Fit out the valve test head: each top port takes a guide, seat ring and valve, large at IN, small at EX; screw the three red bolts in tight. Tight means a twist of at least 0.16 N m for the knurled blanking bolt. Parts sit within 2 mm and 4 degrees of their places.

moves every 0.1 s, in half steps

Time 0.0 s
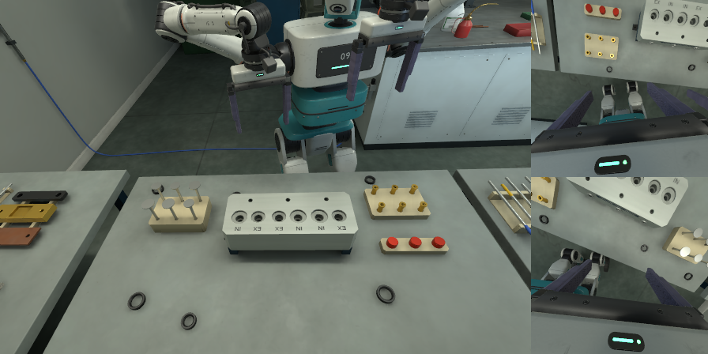C545 R487606405500600500402500478128e428546451 L562585405500600500403500478128e625531444

hold
R500494500 L500494500
R500480500e500482500 L500480500e500482500
R500464500e500464500 L500464500e500464500
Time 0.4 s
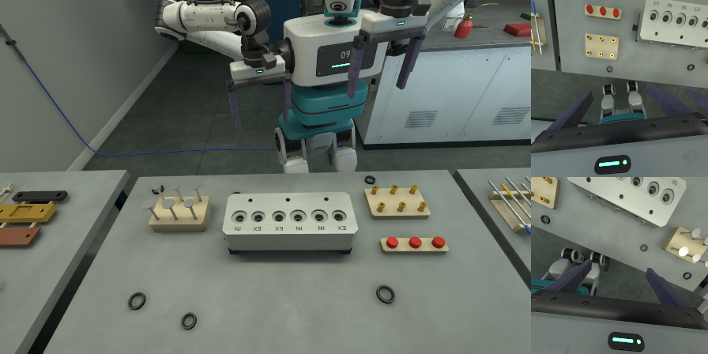C545 R487602405500600500402500478128e428545451 L562582405500600500403500478128e625529444

R500458500e500456500 L499458501e500456500
R500466500e499460499 L500466500e501460499
R500478500e499474499 L500478500e501474499
hold
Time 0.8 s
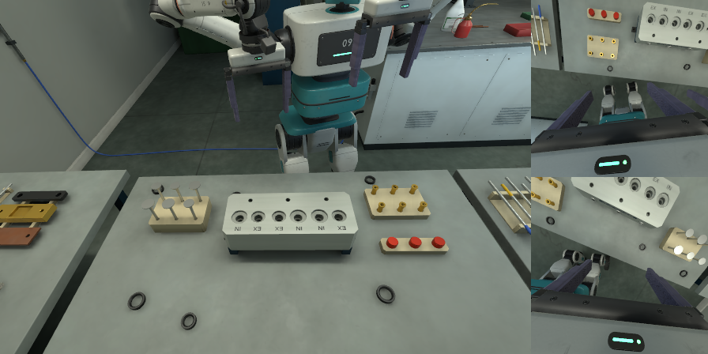C545 R487596405500600500402500478128e428536451 L562576405500600500403500478128e625521444

hold
hold
hold
hold
B498500496
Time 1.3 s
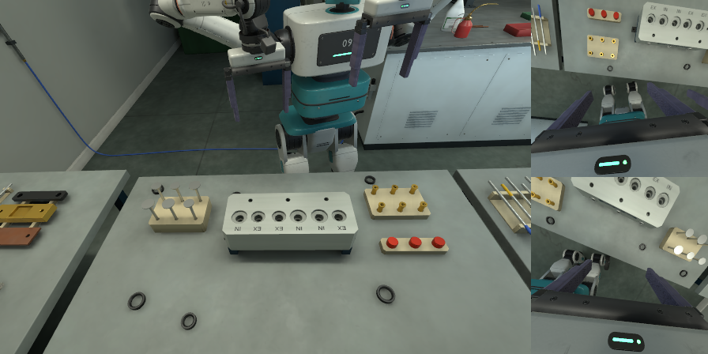C545 R487596406500600500402500478128e428537451 L562576405500600500402500478128e625521444

B496500487
B492500476
B489500466
B486501458
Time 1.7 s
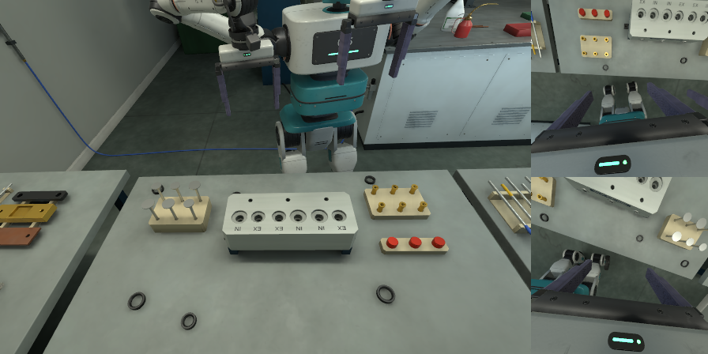C545 R479596415500600500401500486128e424537462 L554576408500600500401500486128e621521442

R499500501 L497500500 B483501450
B480501442
B478501435
B476501430
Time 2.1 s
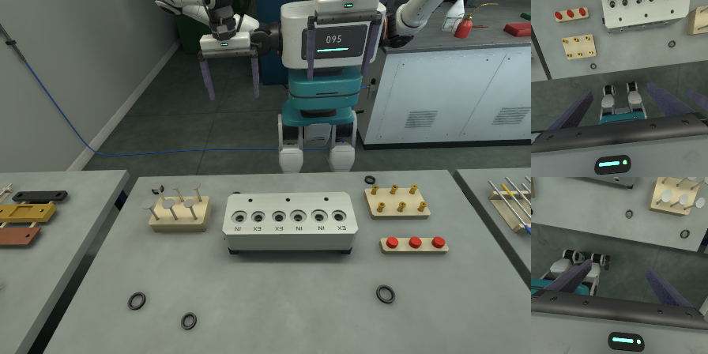C545 R464596438500600500400500504128e419537493 L536576417500600500400500504128e609521439

R500498503 B475502426
B474502423
B474502421
R500500500 B474502420
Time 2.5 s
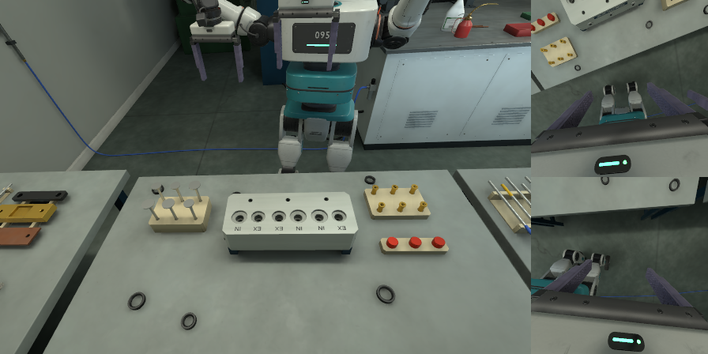C545 R451596471500600500404500528128e420537535 L516576434500600500404500528128e592521438

B474502422
B474502424
B476502428
B478502433
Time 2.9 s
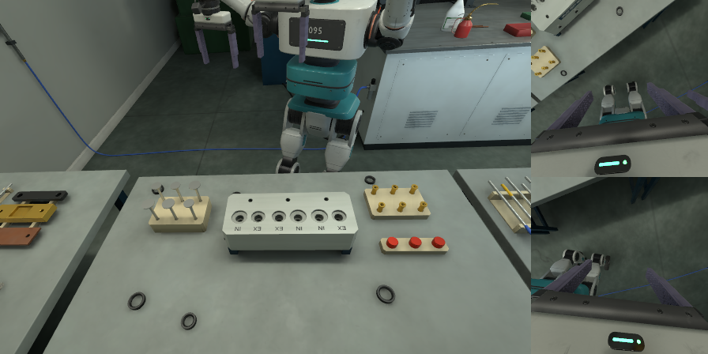C545 R446596505500600499413500549128e431537575 L502576454500600500413500549128e576521440

B480501439
B482501445
B484500453
R500500497 B487500463
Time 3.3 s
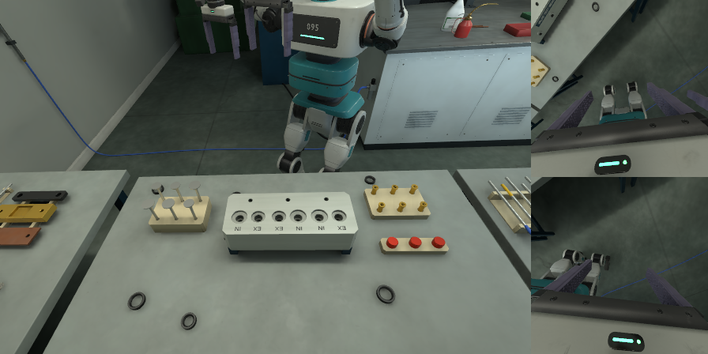C545 R448596529500600499422500562128e445537601 L494576470500600500422500562128e565521444

L501500499 B491500472
B494500482
R500500497 B497500492
B504500498
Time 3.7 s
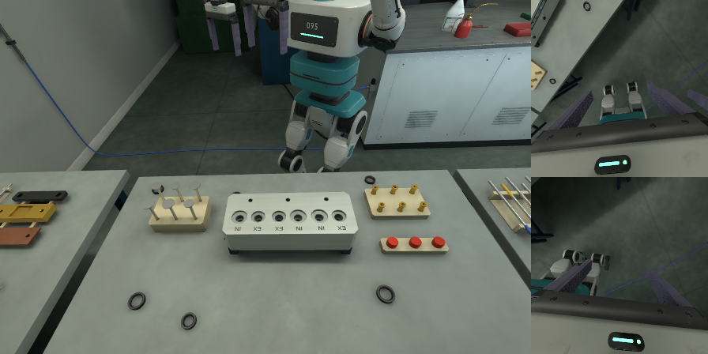C545 R449596535500600500425500566128e451537610 L493576474500600500425500566128e561521446

B514500500
B526500500
B536500500
B546500499
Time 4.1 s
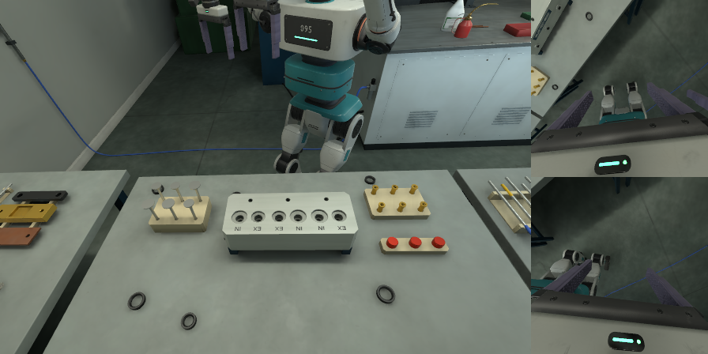C545 R441596526500600500425500566128e444537602 L485576465500600500425500566128e555521439

B554500499
B559500499
B563500499
B565500499
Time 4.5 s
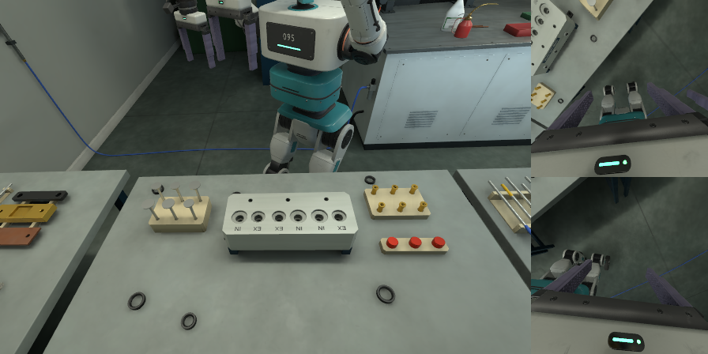C545 R423596506500600500425500566128e428537583 L467576445500600500425500566128e538521419

B565500499
B562500499
B557500499
B551500499
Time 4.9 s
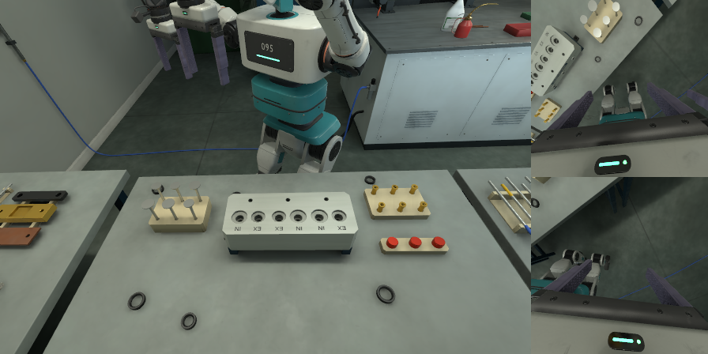C545 R405596486500600500425500566128e410537563 L449576425500600500425500566128e519521399

B543500499
B533500499
B523500500
B512500500
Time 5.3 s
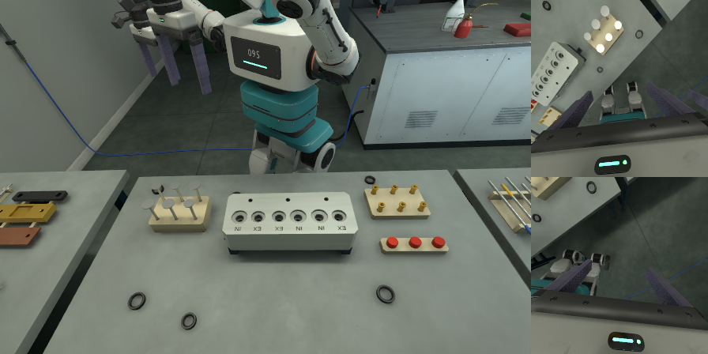C545 R397596476500600500425500566128e400537552 L440576415500600500425500566128e509521387

B503500504
B501500513
B504500526
R499500496 L500500494 B507500539
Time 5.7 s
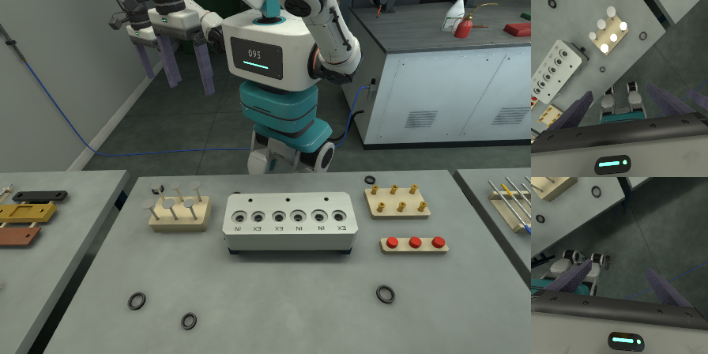C545 R396596470500600500422500562128e396537546 L443576411500600500422500562128e512521386

B510500550
R500500497 B511500559
B512501567
B513501572
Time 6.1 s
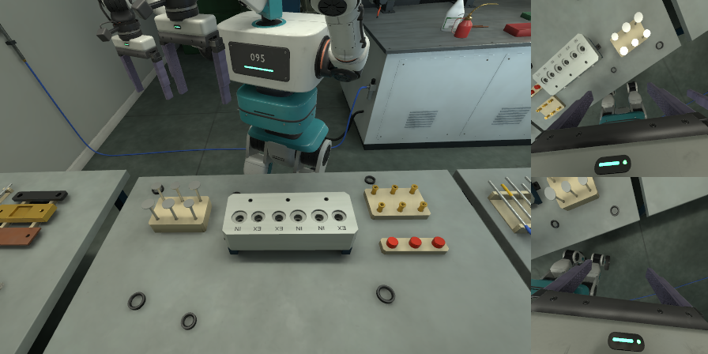C545 R397596445500600500411500546128e384536522 L454576396500600500411500546128e526521385

R501500499 B514501574
B513501574
L501500501 B512501572
B512501567
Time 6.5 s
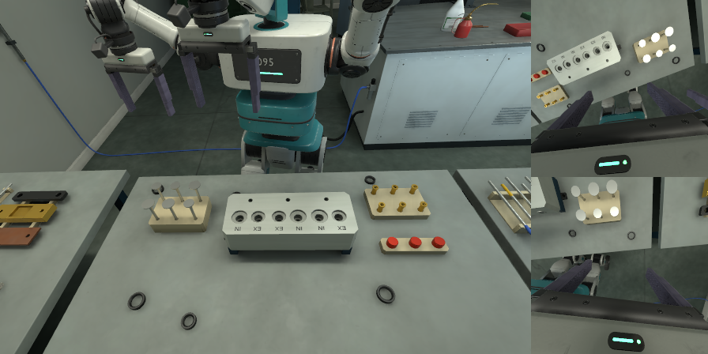C545 R405596416500600500403500525128e374536488 L471576381500600500403500525128e543521387

B511501560
B509500552
B507500541
L499500501 B505500529
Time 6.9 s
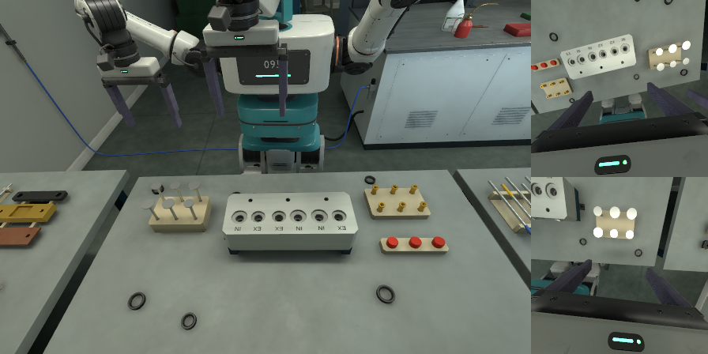C545 R413596399500600500401500511128e372536463 L484576374500600500401500511128e555521390

R499500501 B503500516
R497500503 L497500500
hold
hold
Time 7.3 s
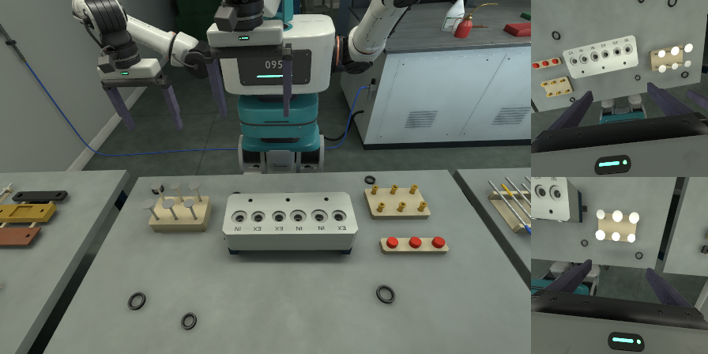C545 R414596397500600500400500509128e372537459 L485576373500600500400500509128e557521391

hold
R501500499
hold
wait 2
R497502497499500501500
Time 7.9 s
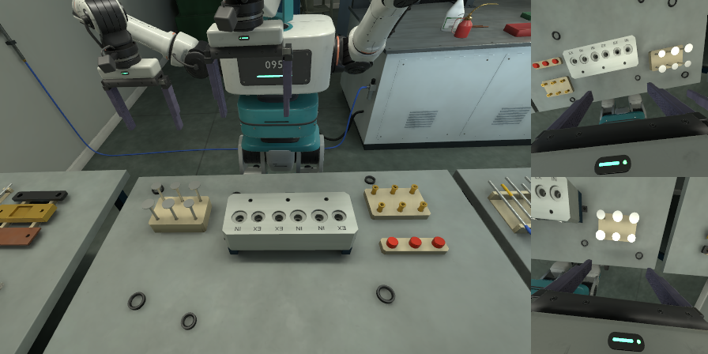C545 R414596397500600500400500509128e372536459 L485576373500600500400500509128e557521391

R495504491496500501500
R491506484493500504500
R487508477491500505500e504494502
R483510469487500506500e505492503
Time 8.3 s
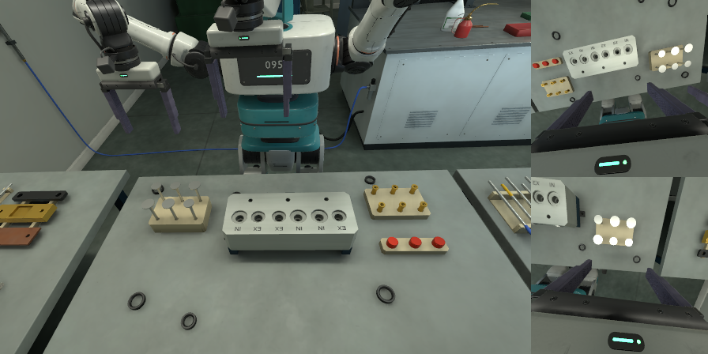C545 R412597394498600495400498509128e372536459 L485576373500600500400500509128e557521391

R480512462484498509500e504494504
R477512456482496510500e503494503
R473510452478496511500e503496503
R469508447475494514500e502496506
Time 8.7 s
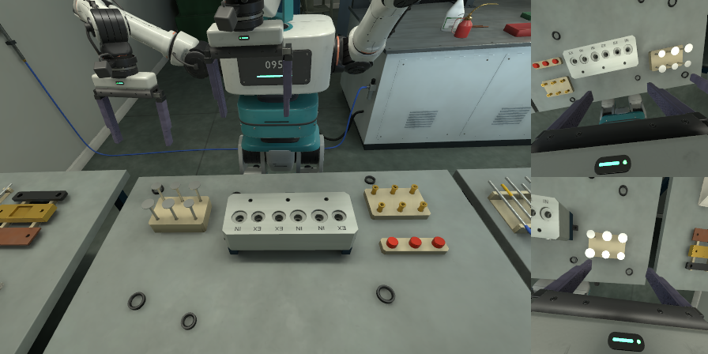C545 R407600384490598482401492508128e373535460 L485576373500600500400500509128e557521391

R467508441474492515500e504494507
R465504437472488517500e507494507
R467498436471486518500e505494509
R470494436469482519500e505492509
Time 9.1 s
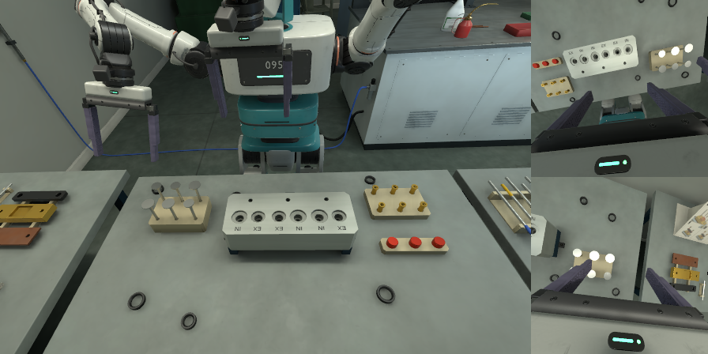C545 R400601371481590461402481503128e374533461 L485576373500600500400500509128e557521391

R474490435469476522500e505492512
R479486438469472525500e506492513
R489484443470468524500e506492513
R500482446470462524500e508492515
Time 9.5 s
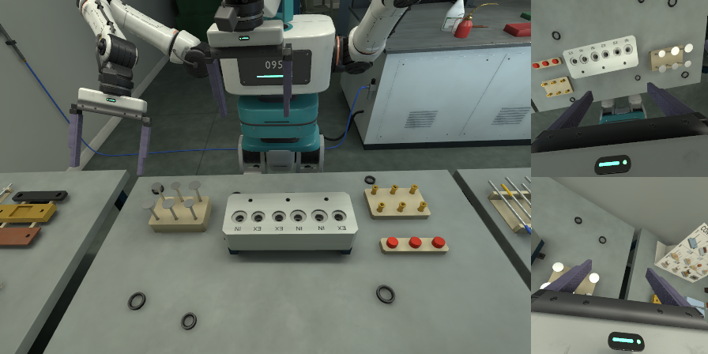C545 R395598357477575438408463489128e375531464 L485576373500600500400500509128e557521391

R513482454473458527500e506492516
R525482462473454527500e506496519
R534478469474448528500e503502524
R537464475471442531500e495516534
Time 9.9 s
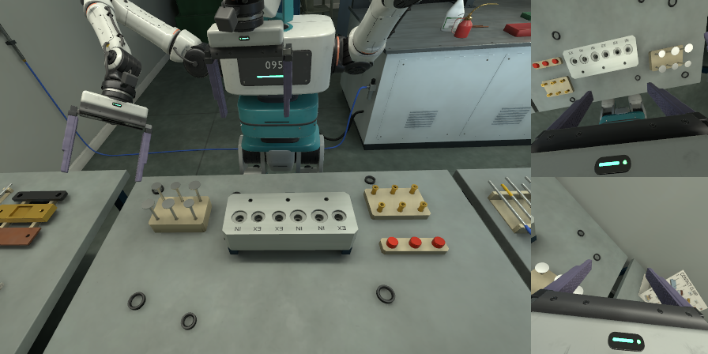C545 R400594349489557419425441468128e377530467 L485576373500600500400500509128e557521391

R530444476466442533500e485534543
R521430479460446536500e475554544
R519424483458450537500e472566538
R523430490457452539500
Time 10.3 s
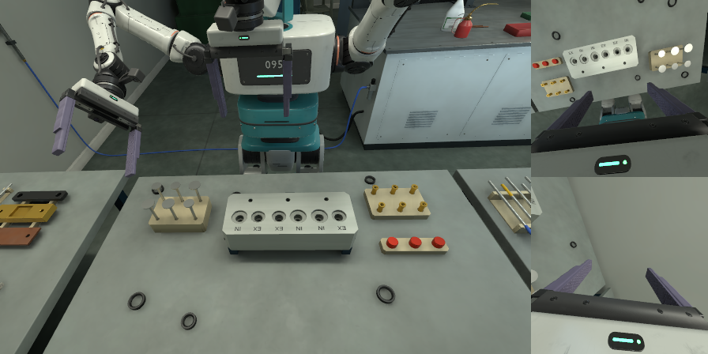C545 R406580344514532406460415465128e372540476 L485576373500600500400500509128e557521391

R530438497455454543500
R538450504455456546500
R549462510455456548500
R559476515455456551500
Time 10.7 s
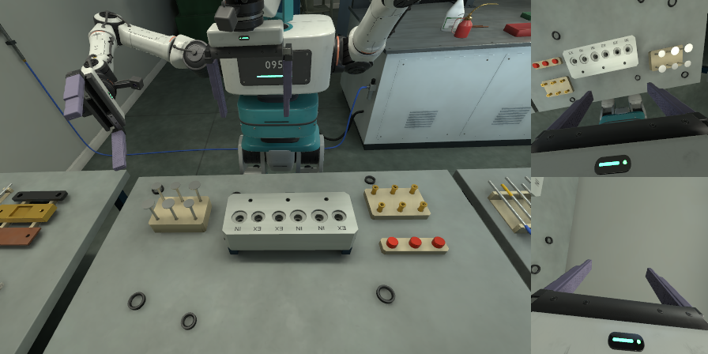C545 R412570345537512408496401486128e367556479 L485576373500600500400500509128e557521391

R567488521454454554500
R574500525454454557500e483558472
R576514528453454558500e485552465
R576528531453452558500e487540455
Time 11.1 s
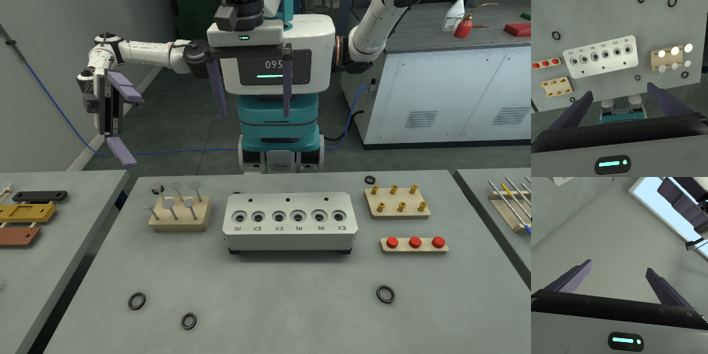C545 R430569351567503426540414532128e363568473 L485576373500600500400500509128e557521391

R573540534454452560500e489532451
R567548536454452560500e493524450
R559560539457452560500
R549568537457450560500
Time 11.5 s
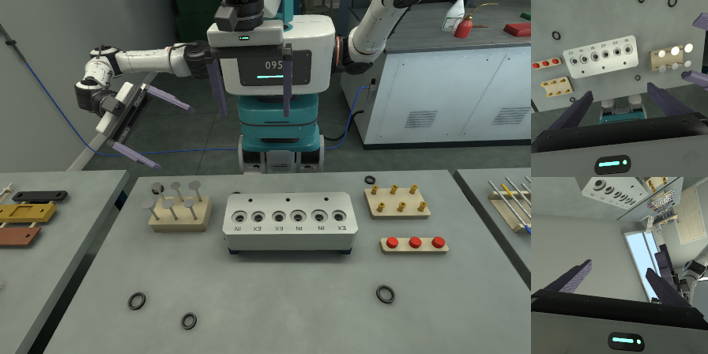C545 R444580359586517451551455573128e362574462 L485576373500600500400500509128e557521391

R535572533460450560500e499500445 Le500498500
R519576531464450559500e502488448
R507586534459444568500e505480445
R489584526464448564500e506476449 Le501500499
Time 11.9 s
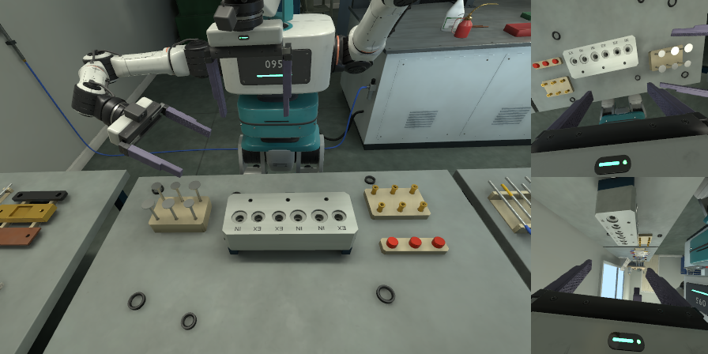C545 R449596366586545475528500596128e362573451 L485576373500600500400500509128e557521391

R472574520474454558500e508474455
R458562513477456555500e508472461
R447554510480458553500e509470465
R439546506484460552500e509468471
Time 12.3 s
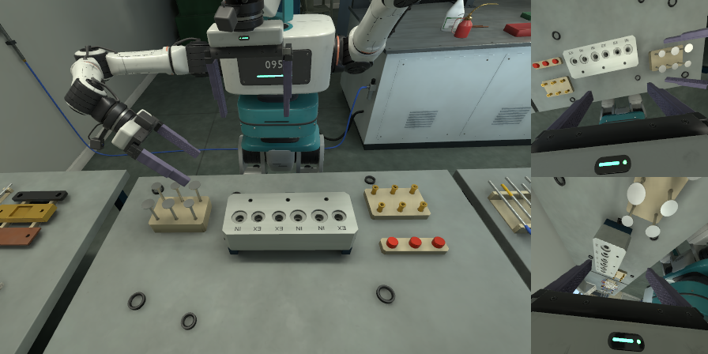C545 R441610369566575490489522597128e364567443 L485576373500600500400500509128e557521391

R432536505489464550500e510464475
R429526502490468546500e511464479
R426516499493472544500e511466482
R426508499495476542500e511468485
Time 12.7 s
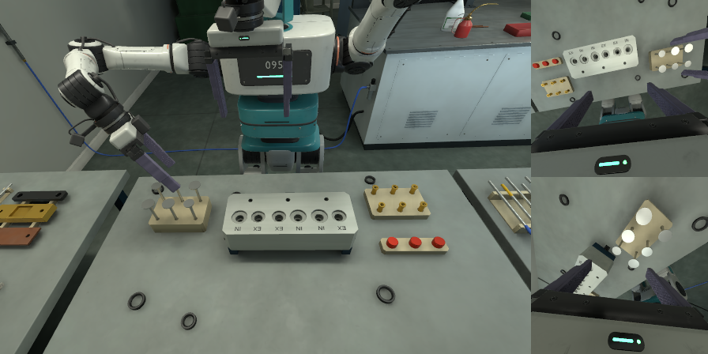C545 R425616369538593497458520588128e366560438 L485576373500600500400500509128e557521391

R432500499496478538500e509470489
R438496499500482533500e509472492
R442494498501486528500e509474495
R449490500500488524500e509478495
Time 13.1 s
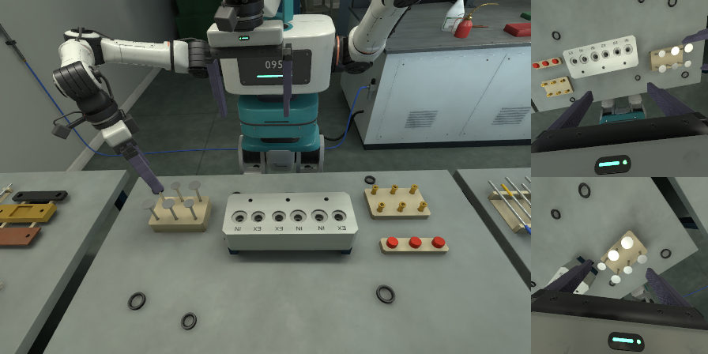C545 R411616369514599499442509581128e368554437 L485576373500600500400500509128e557521391

R457488500500490521500e506482498
R466492501501492516500e506484498
R477494502502496511500e504488499
R487496501501498507500
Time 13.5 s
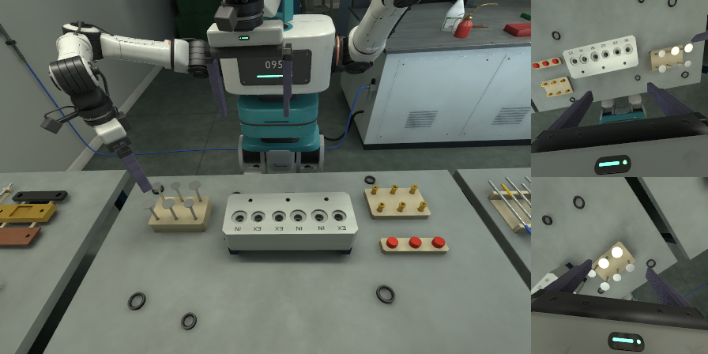C545 R403614369502600500436501577128e369550436 L485576373500600500400500509128e557521391

hold
hold
R500500500
L501500499
L503502495497500500500
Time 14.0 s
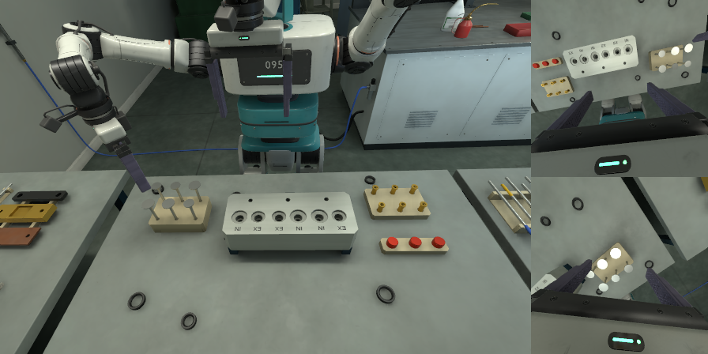C545 R402613369500600500436500577128e369550436 L485576373500600500400500509128e557521391

L505506488496498498500
L508508479493498498500
L510512472489498497500
L515514465486498496500
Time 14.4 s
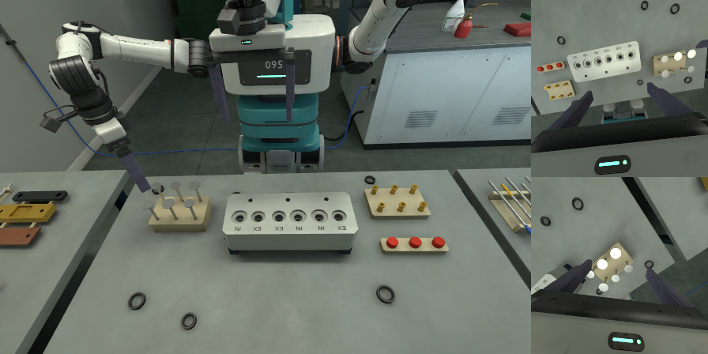C545 R402613369500600500436500577128e369550436 L487578369502600495400502508128e558521391

L518516457483498496500e513508494
L520516450480498496500e516510491
L523516445478498496500e517508493
L526516439475498496500e519506494
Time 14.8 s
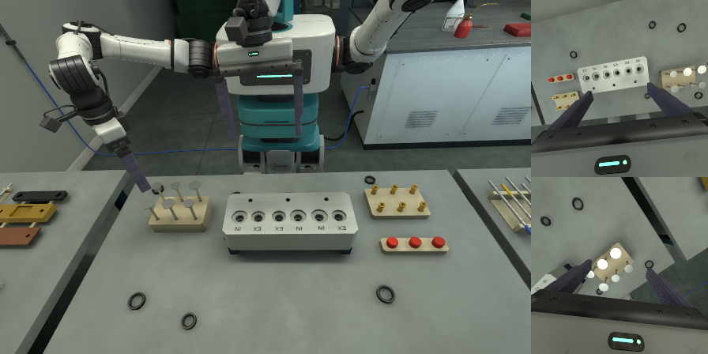C545 R402613369500600500436500577128e369550436 L491581358505598480400506506128e561523389

L528516438472498496500e520508495
L529514434471500494500e522508494
L530512428469502495500e523510493
L530508425466502495500e524510494
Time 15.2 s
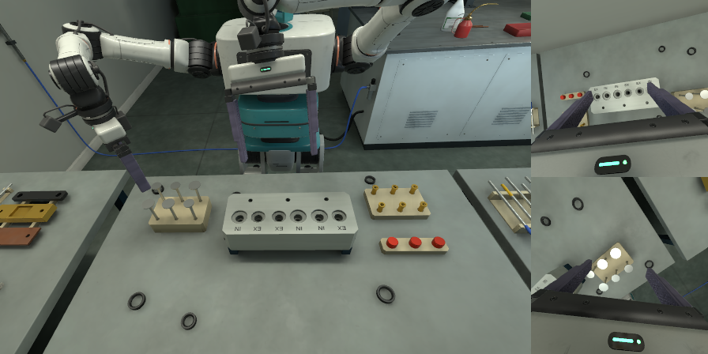C545 R402613369500600500436500577128e369550436 L498584344508591460401511504128e565525388

L531506427465504494500e524512494
L527500428463508495500e526512493
L522496432462512494500e529514493
L518494436462514494500e529516493
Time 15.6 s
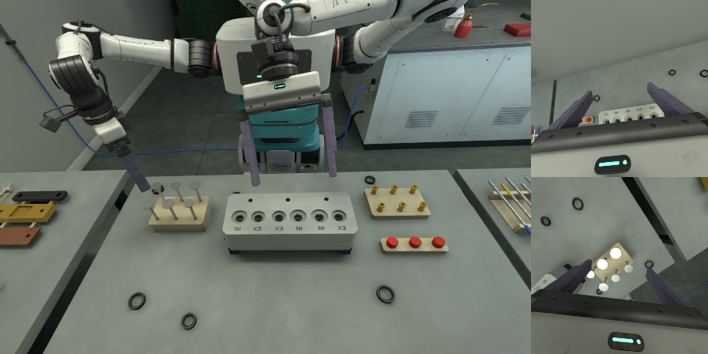C545 R402613369500600500436500577128e369550436 L504585328509576436402516506128e571528386

L512490441461516495500e530516495
L506488449461520495500e533516495
L499486460462524496500e534518496
L490484471462526496500e534520496
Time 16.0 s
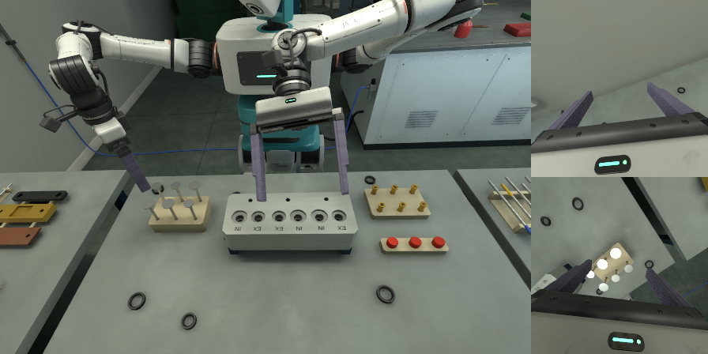C545 R402613369500600500436500577128e369550436 L505582317500554416404523515128e578531385

L480484483463530495500
L461478495465540494500
L433460506462558488500
L408440517459572478500e547526504
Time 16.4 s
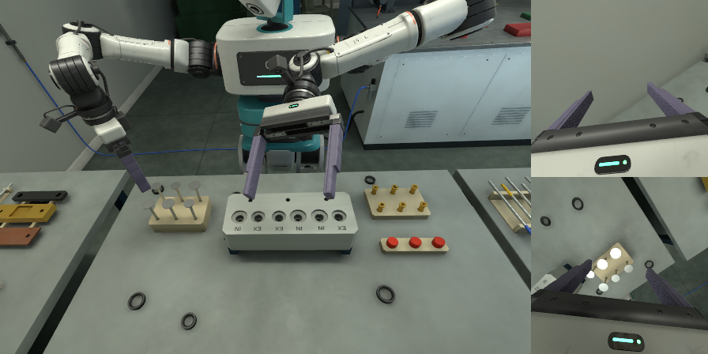C545 R402614369500600500436500577128e369550436 L496577315473531409414535537128e586536385

L403430530452574468500e547528504
L411428544445574463500e544526507
L424432559438570461500e545524511
L440440574432566459500e543526512
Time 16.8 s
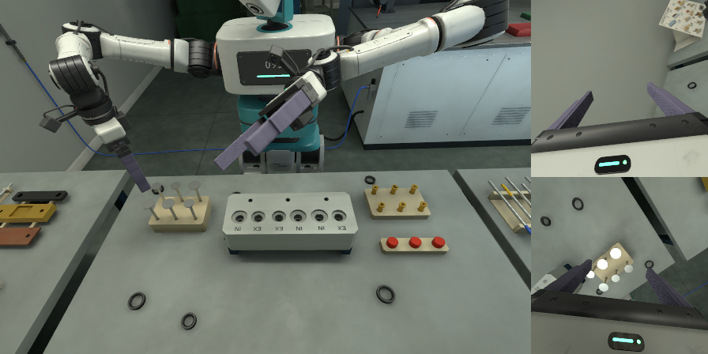C545 R402613369500600500436500577128e369550436 L479564323437513424449568553128e595540387

L455454585425564457500e543528512
L471470590420560459500e545528514
L485490594417556458500e542530514
L500510594415554458500
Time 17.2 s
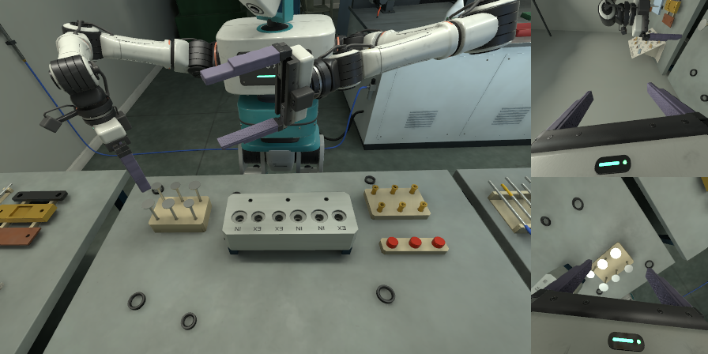C545 R402613369500600500436500577128e369550436 L470556344409504460501600509128e604546390

L513526590413554460500
L528546582415552458500
L541564570417550458500
L553576560420548459500
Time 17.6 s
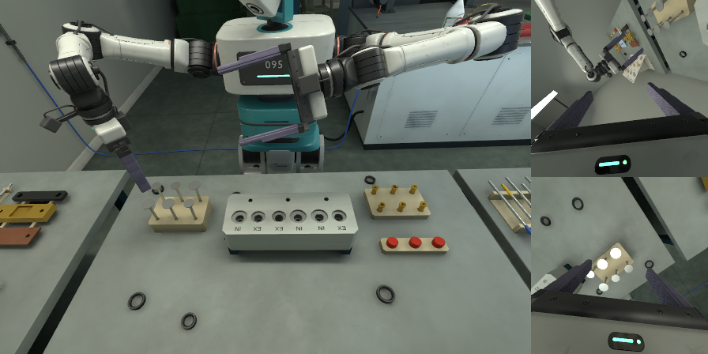C545 R402613369500600500436500577128e369550436 L475566362402520490521580444128e612551395

L565584549423548459500
L576590537427548458500
L585594523433546458500
L594592512439546458500
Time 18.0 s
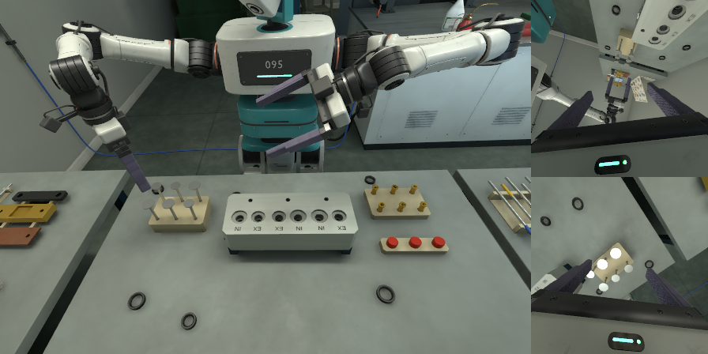C545 R402613369500600500436500577128e369550436 L492585371413548505512530405128e618556400

L603588504444544456500
L609584496452542455500
L611576492457540455500e516516518
L613568488464538457500
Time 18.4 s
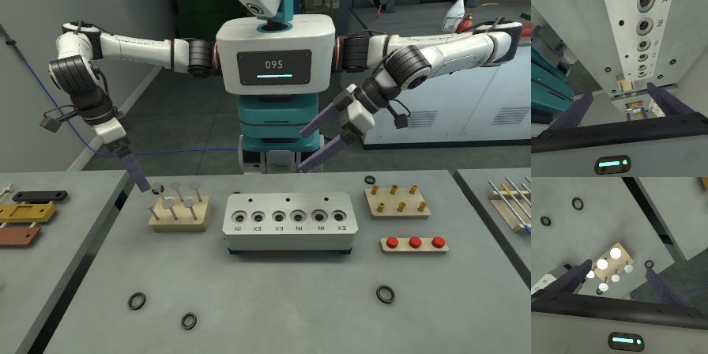C545 R402614369500600500436500577128e369550436 L515604371435576505484493402128e623560405

L614558487470536457500
L613548488474534459500
L608540489480532462500
L604532490485528462500
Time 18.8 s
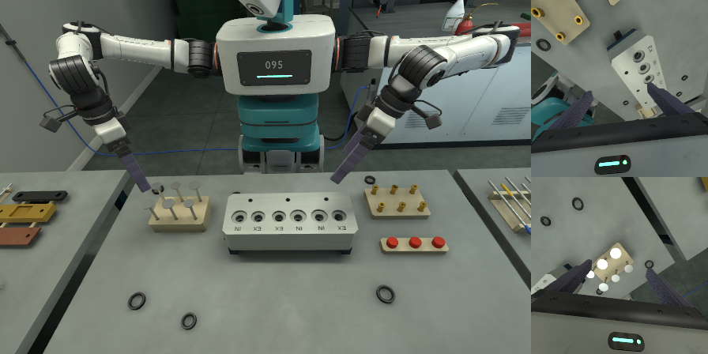C545 R402613369500600500436500577128e369550436 L539616369461592502455483412128e627562410

L598524493489524464500
L588518494492520470500
L580512496494518473500
L569508500496516474500e505512506
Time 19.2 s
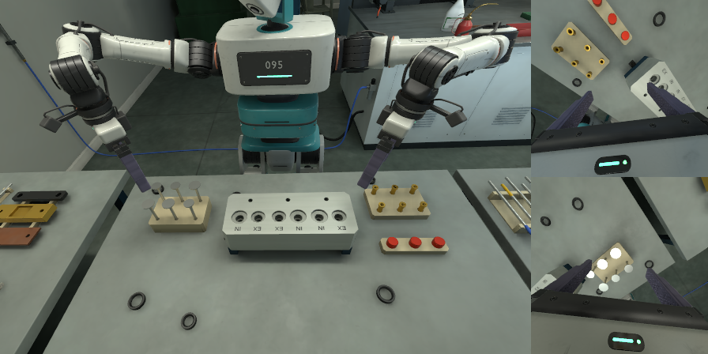C545 R402613369500600500436500577128e369550436 L559620368484599500438490422128e629564414

L559504501497512479500
L549504501500510482500
L538502501501506486500
L527500500499504490500
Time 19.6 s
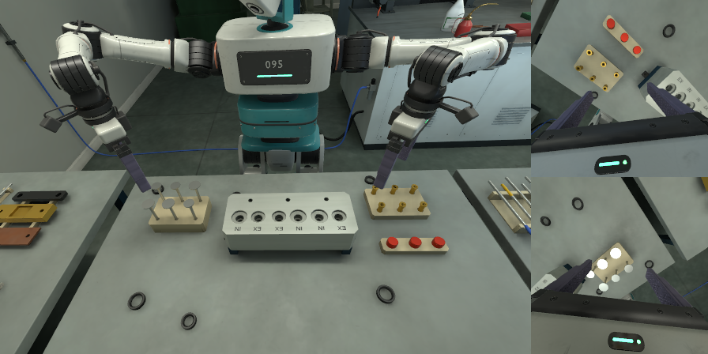C545 R402614369500600500436500577128e369550436 L570621368497600500432498427128e630565415

L517500501500504494500
hold
hold
hold
